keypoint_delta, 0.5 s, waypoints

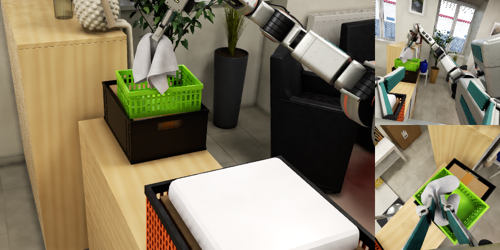R -81 436 1454, -47 87 12, 23 0 97, 13. L 505 333 860, -34 7 94, 94 0 34, 144. Camera 1662, 2 47 88, 100 -4 0

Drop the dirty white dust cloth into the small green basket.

R495504532501500514501499502 L500500500
